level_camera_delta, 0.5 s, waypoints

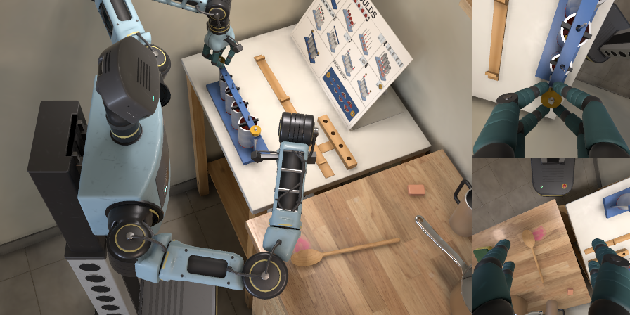R 129 1282 731, 0 100 0, -1 0 100, 112, tips 19 -66 131, 19 66 131, -19 66 131, -19 -66 131. L -42 1412 1222, 0 100 0, -74 0 -67, 4, tips 19 9 131, 19 -11 131, -19 -9 130, -19 10 131. Base. Camera 1550, 0 85 53, 100 0 0

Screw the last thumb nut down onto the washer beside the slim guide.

R500500500500500500500 L499500501500566500498t499500500i500501500m500501500r500499500 B500500500
